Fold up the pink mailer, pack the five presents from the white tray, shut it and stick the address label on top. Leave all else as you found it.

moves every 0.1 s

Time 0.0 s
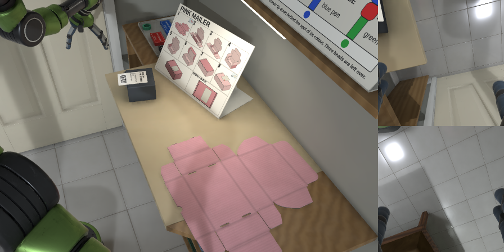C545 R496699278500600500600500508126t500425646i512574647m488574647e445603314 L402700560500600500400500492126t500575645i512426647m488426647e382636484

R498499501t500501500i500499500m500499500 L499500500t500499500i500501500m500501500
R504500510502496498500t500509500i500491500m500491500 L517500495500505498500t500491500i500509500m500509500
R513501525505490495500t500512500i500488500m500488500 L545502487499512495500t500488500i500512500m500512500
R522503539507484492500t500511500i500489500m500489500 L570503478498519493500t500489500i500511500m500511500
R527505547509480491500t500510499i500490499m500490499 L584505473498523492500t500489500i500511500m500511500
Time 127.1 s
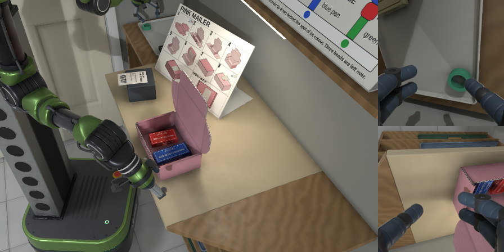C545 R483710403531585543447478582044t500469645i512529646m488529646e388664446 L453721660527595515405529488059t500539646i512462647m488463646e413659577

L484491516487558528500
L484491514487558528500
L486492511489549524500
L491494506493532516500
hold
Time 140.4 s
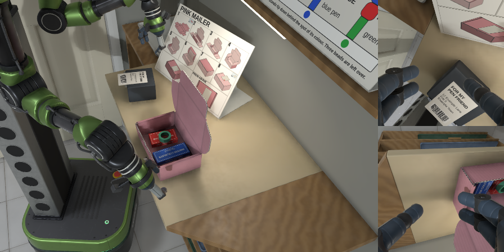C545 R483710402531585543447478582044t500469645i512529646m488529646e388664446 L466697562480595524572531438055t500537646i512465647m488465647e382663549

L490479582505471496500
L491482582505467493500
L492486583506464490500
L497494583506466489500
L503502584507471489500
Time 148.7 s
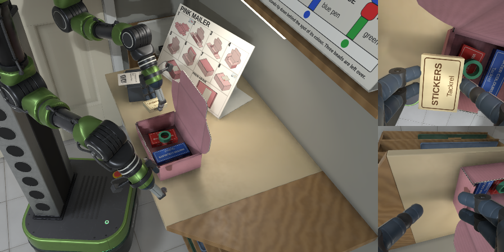C545 R483710402531585543447478582044t500469645i512529646m488529646e388664446 L476710483506600500556497417044t500530645i512469646m488469646e395664553

L523515423499508495500
L527515428502509495500
L528513436504510496500
L528511444506510497500
L523508457505508497500
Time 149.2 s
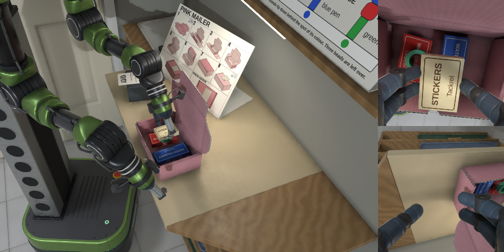C545 R483710402531585543447478582044t500469645i512529646m488529646e388664446 L487716457511599504545499411044t500530645i512469646m488469646e413662536

L514504473
L506501488
hold
hold
hold
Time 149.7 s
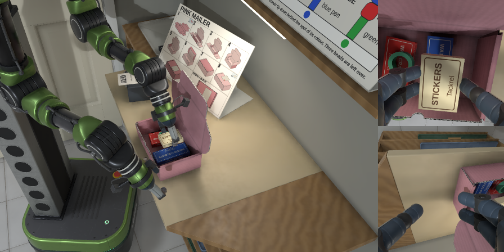C545 R483710402531585543447478582044t500469645i512529646m488529646e388664446 L490717453513599506543500410044t500530645i512469646m488469646e418660529

hold
hold
hold
L499500502
hold
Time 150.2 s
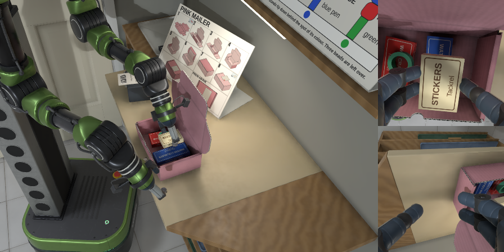C545 R483710402531585543447478582044t500469645i512529646m488529646e388664446 L490717452513599506543500410044t500530645i512469646m488469646e418660529

hold
hold
hold
L500512501
L500526501
L500535501
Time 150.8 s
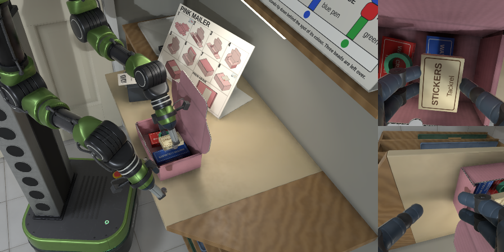C545 R483710402531585543447478582044t500469645i512529646m488529646e388664446 L490721453513599506543500410044t500530645i512469646m488469646e418660529

L499536500
L499532500500500500500
L498527501
L499517501
L499509501
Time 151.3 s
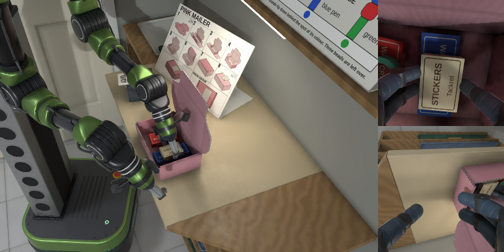C545 R483710402531585543447478582044t500469645i512529646m488529646e388664446 L490733453512599506543500410044t500530645i512469646m488469646e419659528

hold
L499500501
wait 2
Lt500494499i500506499m500505499
Lt500499500i500501500m500501500
Lt500501500i500498500m500498500
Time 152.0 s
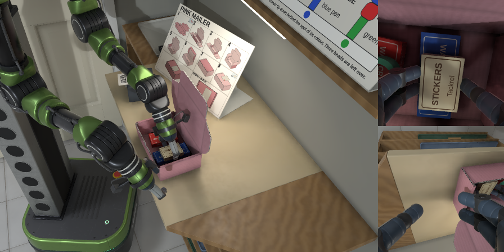C545 R483710402531585543447478582044t500469645i512529646m488529646e388664446 L490733453512599506543500410046t500531645i512468647m488468646e419659528

Lt500502500i500497500m500497500
Lt500503500i500496500m500496500
Lt500506500i500495500m500495500
Li500497500m500497500
hold
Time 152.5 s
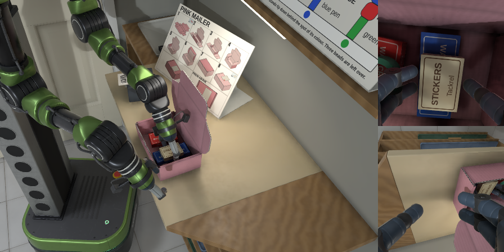C545 R483710402531585543447478582044t500469645i512529646m488529646e388664446 L490733453512599506543500410057t500537645i512463647m488463646e419659528

hold
hold
L498487502
L496464503
L489450514500500501500
L478451533500500502500
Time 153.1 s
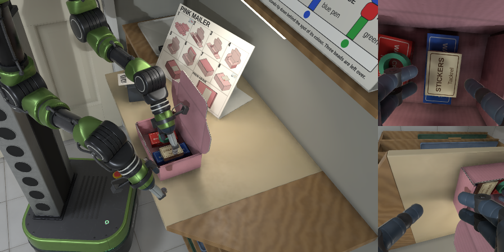C545 R483710402531585543447478582044t500469645i512529646m488529646e388664446 L489723454512599506543500409058t500538645i512463647m488463646e417660530

L469461552500499503500
L465471565500497504500
L467475572501494505500
L471478575503492506500
L477478577504490507500
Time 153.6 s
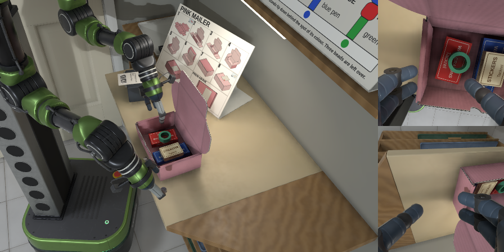C545 R483710402531585543447478582044t500469645i512529646m488529646e388664446 L476712479506600506548503412058t500538645i512463647m488463646e402664547

L483479578505488507500
L487479579505485508500
L490479580506483508500
L491480579506481509500
L491483578506479509500
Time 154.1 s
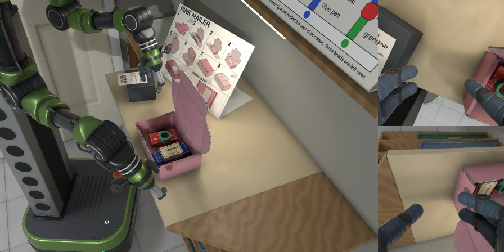C545 R483710402531585543447478582044t500469645i512529646m488529646e388664446 L471703510494599512564513424058t500538645i512463647m488463646e389664556

L491485578506478510500
L491487578506476510500
L491487579505476510500
L489488580503475510500
L488488581502475509500
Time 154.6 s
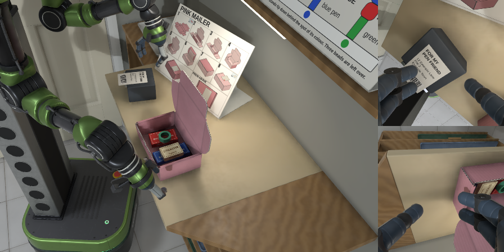C545 R483710402531585543447478582044t500469645i512529646m488529646e388664446 L467698540477597512582526449058t500538645i512463647m488463646e383663553

L486489582501474508500
L486492583500474506500
L486495582499475503500
L487499581499475500500
L487502581499475497500
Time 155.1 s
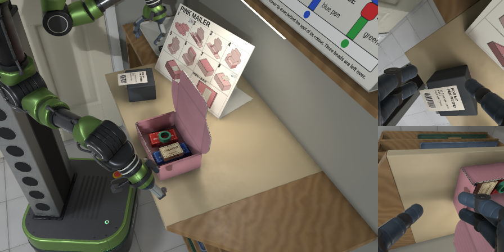C545 R483710402531585543447478582044t500469645i512529646m488529646e388664446 L461696572469595499593530479058t500538645i512463647m488463646e385663546

L488507581501475495500
L490513582503475492500
L497520580506475491500
L504528577509474489500
L515534570512474489500
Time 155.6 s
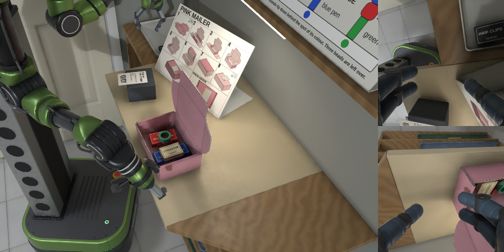C545 R483710402531585543447478582044t500469645i512529646m488529646e388664446 L459701599480598495597521509058t500538645i512463647m488463646e391664545

L525538561515475489500
L534539548516478490500
L539538536516481490500
L534531523513487492500
L522520513509492494500
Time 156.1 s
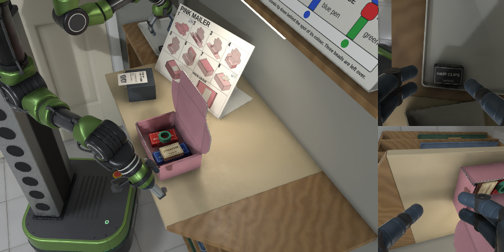C545 R483710402531585543447478582044t500469645i512529646m488529646e388664446 L472716619492599510591503541058t500538645i512463647m488463646e396664549

L511509506
L503503502
hold
hold
hold
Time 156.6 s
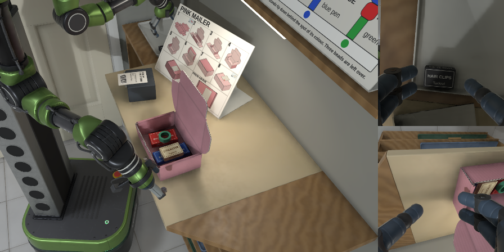C545 R483710402531585543447478582044t500469645i512529646m488529646e388664446 L474718620494599513590500543058t500538645i512463647m488463646e396664549

L503513495t500509500i500491500m500492500
L507526490t500510500i500490500m500490500
L508537489
L507540491
L504538494
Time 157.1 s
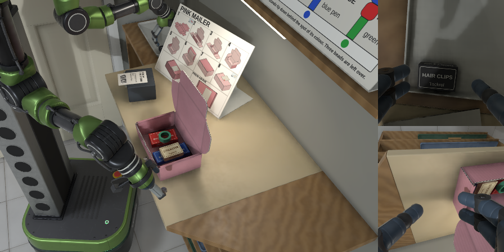C545 R483710402531585543447478582044t500469645i512529646m488529646e388664446 L477729617494599513590500543077t500548645i512454647m488454646e397664550

L501533496
L499522498
L499512499
hold
hold
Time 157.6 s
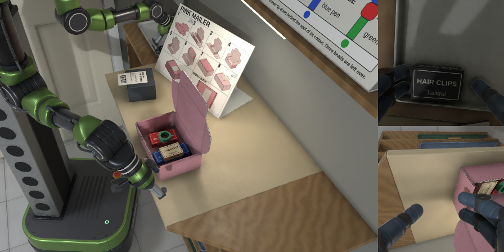C545 R483710402531585543447478582044t500469645i512529646m488529646e388664446 L477736617494599513590500543077t500548645i512453647m488453646e397664550

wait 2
Lt500491500i500509500m500509500
Lt500487500i500512500m500512500
Lt500487500i500512500m500512500
Lt500499500i500501500m500501500
Lt500496500i500503500m500503500
Lt500491499i500507499m500507499
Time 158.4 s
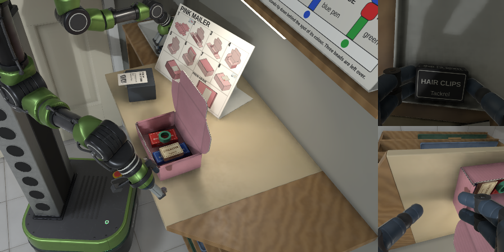C545 R483710402531585543447478582044t500469645i512529646m488529646e388664446 L477736617494599513590500543059t500538645i512462647m488462647e397664550

Lt500486498i500511499m500511499
hold
Lt500486497i500512498m500512498
hold
L498486500499500500500
L495463501498501501500
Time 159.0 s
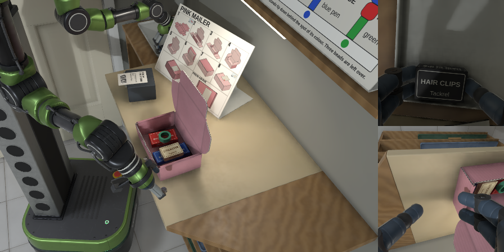C545 R483710402531585543447478582044t500469645i512529646m488529646e388664446 L477735616494599512590500543054t500535645i512464647m488464646e397664550

L486443499495504502500
L472435494491508505500
L461437483488514508500
L457442471486519509500
L461448457485523510500
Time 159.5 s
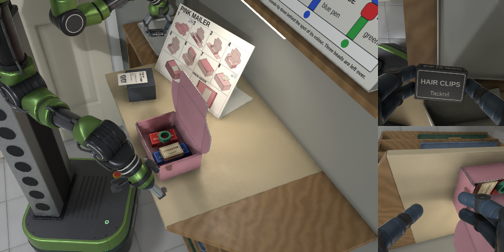C545 R483710402531585543447478582044t500469645i512529646m488529646e388664446 L466711611488599501595511528054t500535645i512464647m488464646e394664547

L468454445486526510500
L478462435488528511500
L487470427491528511500
L496478421494527511500
L503485417497526510500
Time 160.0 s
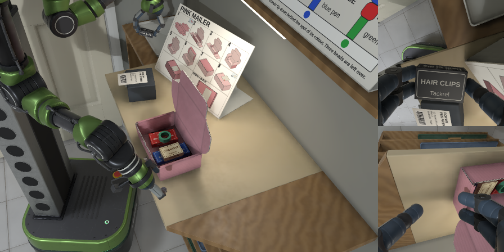C545 R483710402531585543447478582044t500469645i512529646m488529646e388664446 L459698584473596496596526490054t500535645i512464647m488464646e388664544

L508491416499525507500
L511496416501524504500
L512501417501524500500
L511505418501524497500
L509508419501525494500
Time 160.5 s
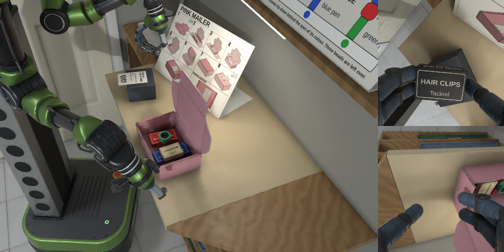C545 R483710402531585543447478582044t500469645i512529646m488529646e388664446 L465697552471595508587530460054t500535645i512464647m488464646e383663549

L508509420499525492500
L507510419498525490500
L505511417496525490500
L504512416495525489500
L504512416494524489500
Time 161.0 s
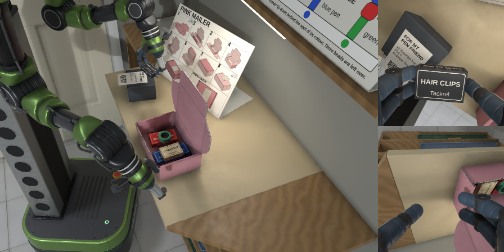C545 R483710402531585543447478582044t500469645i512529646m488529646e388664446 L469701521487598514571519433054t500535645i512464647m488464646e385663555

L505513417494523490500
L508515418493521491500
L511516418493519491500
L512517419493517491500
L515518421494515492500
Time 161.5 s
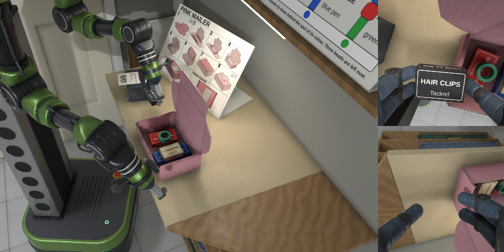C545 R483710402531585543447478582044t500469645i512529646m488529646e388664446 L474707489502600509552507415054t500535645i512464647m488464646e396664553

L519520423495512493500
L524521426497509494500
L528520429498506495500
L529517435499504495500
L529514444
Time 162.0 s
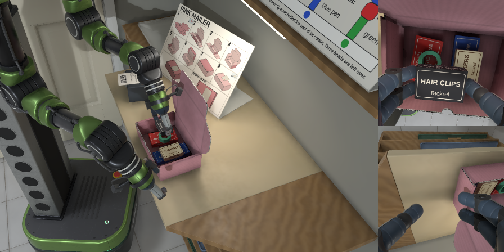C545 R483710402531585543447478582044t500469645i512529646m488529646e388664446 L485715461510599507543501410054t500535645i512464647m488464646e411663538

L522510458499501497500
L514506475
hold
hold
hold
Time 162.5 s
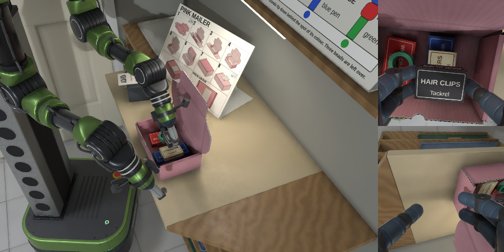C545 R483710402531585543447478582044t500469645i512529646m488529646e388664446 L490717453512599506543500410054t500535645i512464647m488464646e417660529

hold
hold
L500513500
L501527500
L501535501
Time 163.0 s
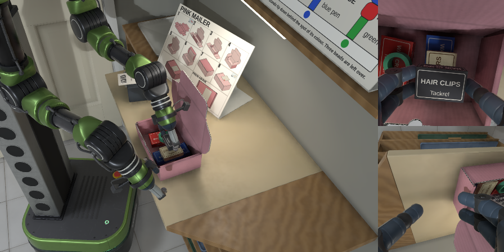C545 R483710402531585543447478582044t500469645i512529646m488529646e388664446 L490722452512599506543500410054t500535645i512464647m488464646e418660529

L500533502
L499523502
hold
L499504501
hold
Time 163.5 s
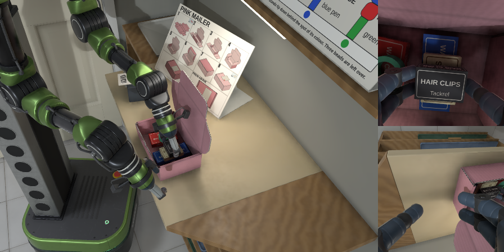C545 R483710402531585543447478582044t500469645i512529646m488529646e388664446 L490729453512599506543500410054t500535645i512464646m488464646e419659528

hold
L499500501t500490499i500509499m500509499
L498496501t500497500i500503500m500503500
L494477501500501500500t500501500i500499500m500499500
L490457502501503498500t500502500i500498500m500498500
L487451512507515491500t500503500i500497500m500497500
L485458526514529483500t500504500i500496500m500496500
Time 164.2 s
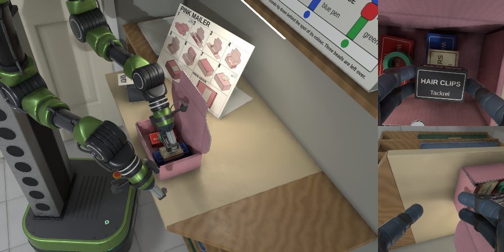C545 R483710402531585543447478582044t500469645i512529646m488529646e388664446 L489720453515599507539500408059t500538645i512462647m488462647e416660531

L484470538520541477500t500506500i500495500m500495500
L484477544523548474500t500504500i500497500m500497500
L485482547525551473500i500498500
L487484548526552474500
L488485549526552475500
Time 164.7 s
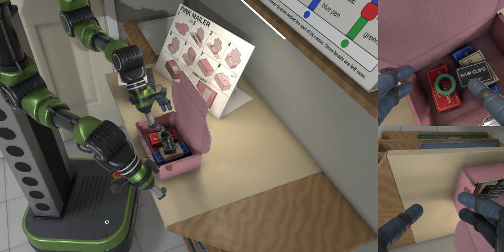C545 R483710402531585543447478582044t500469645i512529646m488529646e388664446 L483710470553583513483526405068t500543645i512458647m488458647e402664546

L488485550526552476500
L487485553527553477500
L487485555528553478500
L487483558529554480500
L486482561529554482500
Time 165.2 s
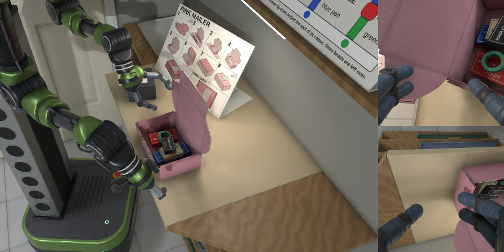C545 R483710402531585543447478582044t500469645i512529646m488529646e388664446 L479703490579561491442567453068t500543645i512458647m488458647e385662564

L486480565528553484500
L485479568527551486500
L485479566525547488500
L486481559522540490500
L490487541515527494500
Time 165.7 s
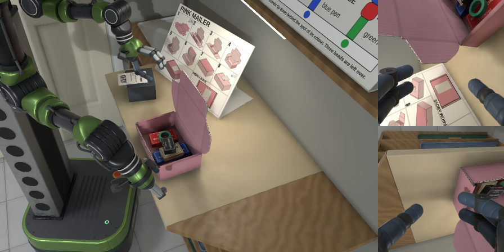C545 R483710402531585543447478582044t500469645i512529646m488529646e388664446 L473695515571556458447582520068t500543645i512458647m488458647e362656564

hold
hold
hold
hold
hold
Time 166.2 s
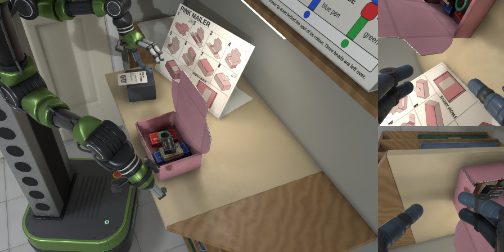C545 R483710402531585543447478582044t500469645i512529646m488529646e388664446 L472694520567558454452582532068t500543645i512458647m488458647e359655560

R499499500 L499499501
R499495500e500495500 L499494500e500495500
R499486500e500487500 L499486500e500487500
R500476500e500479500 L500477500e500479500
R500469500e500474500 L500469500e500474500
R499466500e500472500 L500467501e500472500
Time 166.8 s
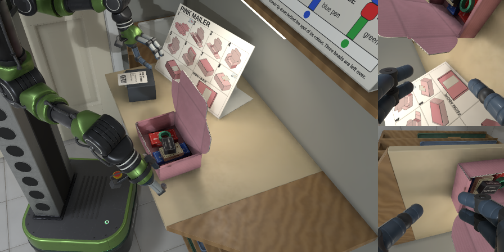C545 R483704402531585543447478582044t500469645i512529646m488529646e388659446 L472688520567558454452582532068t500543645i512458647m488458647e359650560

R499467500e500471500 L499467501e500471500
R499471500e500471500 L499472501e500471500
R500479500e500473500 L499479500e499472500
hold
hold
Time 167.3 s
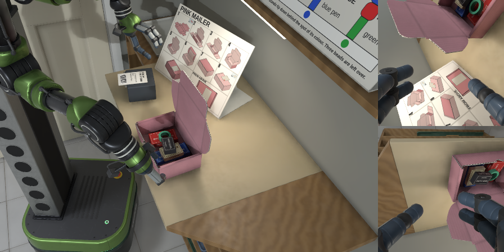C545 R483693402531585543447479582044t500469645i512529646m488529646e388648446 L472677520567558454452582532068t500543645i512458647m488458647e359640560

R499498501
hold
hold
hold
B500498501
B499492506
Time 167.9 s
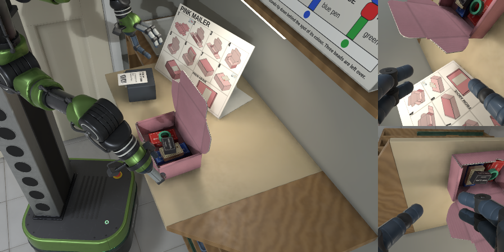C545 R483693402531585543447479582044t500469645i512529646m488529646e388648446 L472677520568558454452582532068t500543645i512458647m488458647e359639560

B497483513
B495473521
B494463529
B493454536
B491446541
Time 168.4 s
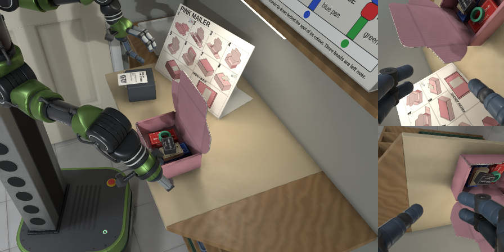C545 R489693395527585545439479576044t500469645i512529646m488529646e390648431 L466677512572558461449582527068t500543645i512458647m488458647e351639543

B491440546
B491437549
B491435551
B490434552
B491434552
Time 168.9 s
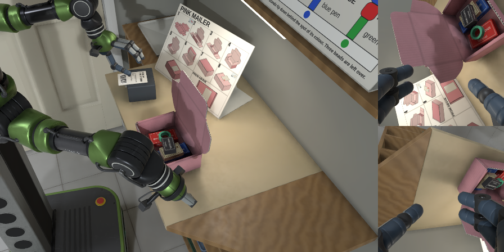C545 R501693383518585550426479564044t500469645i512529646m488529646e397648402 L457677493578558475445582518068t500543645i512458647m488458647e339639504

B491437549
B492441545
B492447541
B493455536
B494464529
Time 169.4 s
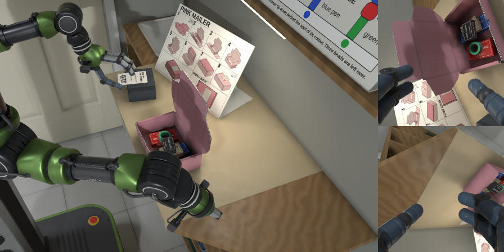C545 R513693375510585552417478552044t500469645i512529646m488529646e408648377 L453677477581558487443582509068t500543645i512458647m488458647e334639469

R499499503 B496473521
B497484513
B499494505
hold
hold
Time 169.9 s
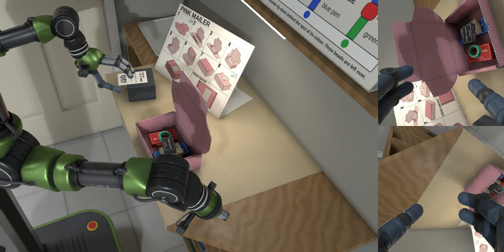C545 R516693374509585552416478549044t500469645i512529646m488529646e411648370 L452677474581558489443582507068t500543645i512458647m488458647e334639459

hold
hold
hold
L526500503500500499500t500495500i500505500m500505500
L551500509500500498500
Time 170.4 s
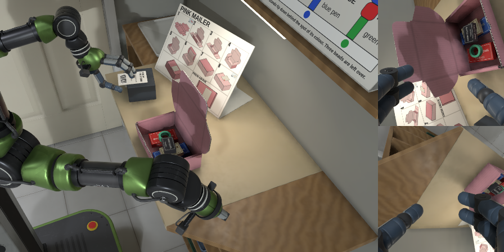C545 R516693374509585552416478549044t500469645i512529646m488529646e411648371 L454677475581558489443582507067t500542645i512458647m488459647e335639460

L573499514t500495500i500505500m500505500
L580499516i500502500m500502500
L580499517500501501500t500493499i500505499m500505499
L576500514500499501500t500497500i500502500m500502500
L564502502501489498500t500500501i500501500m500501500
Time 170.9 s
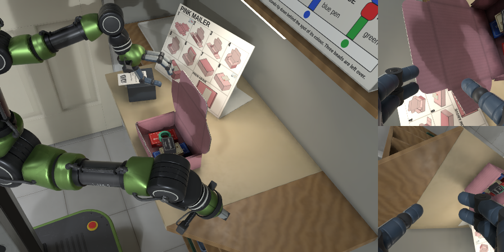C545 R516693374509585552416478549044t500469645i512529646m488529646e411648371 L487678482582557489444582507053t500534645i512465646m488465646e365648467

L551506488501477494500
L541509477501467490500t500502500
L534511473501465487500
L521515477502473479500
L508519484505483471500
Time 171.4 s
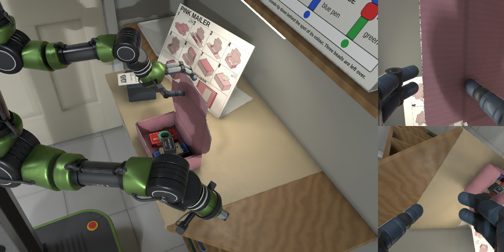C545 R516693374509585552416478549044t500469645i512529646m488529646e411648371 L503682475587543524459590490055t500537645i512464647m488465646e376648469

L494519490508492465500
L486515494509498462500
L483514494509500464500
L484516495509501468500
L486520494508502472500t500502501i500505500
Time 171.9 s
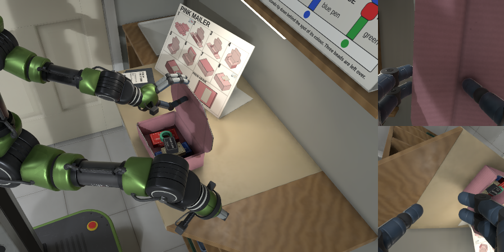C545 R515693374509585552416479549044t500469645i512529646m488529646e411647371 L500686474595500532500600501058t500535645i512459647m488461647e365648470

L488527495507502477500t500497500i500505499m500505499
L489534496505502482500t500492499i500509499m500510499
L490536497503502487500t500487497i500515498m500516498
L491533498501502492500
L494521498t500509501i500505500m500503500
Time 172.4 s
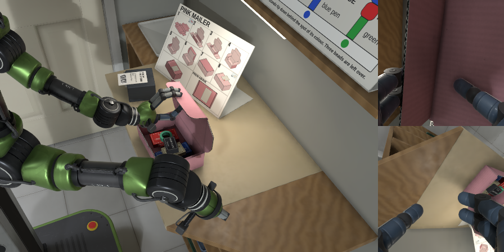C545 R516693374509585552416478549044t500469645i512529646m488529646e411648371 L497696472592474529525596508042t500523643i512464646m488465646e369648470

L500493501500500502500
L501487502500499503500
L501487502t500505501
Li500503500
Li500503500
